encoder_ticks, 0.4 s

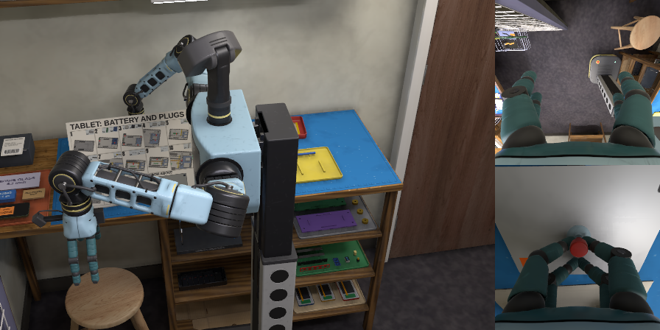R joints 10 100 -54 86 -73 48 -17, 292 -603 887, -1 0 -100, -100 -2 1, 5, tips 19 -9 131, 19 13 131, -19 6 130, -19 -4 130. L joints -1 120 20 96 123 -103 106, 388 408 1290, 0 0 -100, 0 -100 0, 112, tips 19 66 131, 19 -66 131, -19 -66 131, -19 66 131. Torso joints 790. Base. Camera 207 1409 2227, -13 -80 -59, -99 16 1
2159,3189,1428,3028,1219,2594,1851,5,19,-9,131,19,13,131,-19,6,130,-19,-4,130,2039,3418,2280,3142,3452,872,3254,112,19,66,131,19,-66,131,-19,-66,131,-19,66,131,790,0,0,2048

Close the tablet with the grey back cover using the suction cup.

2156,3181,1428,3022,1213,2591,1853,0,19,15,118,19,-25,104,-19,-27,105,-19,28,105,2038,3419,2280,3142,3452,872,3255,112,19,66,131,19,-66,131,-19,-66,131,-19,66,131,790,0,0,2048
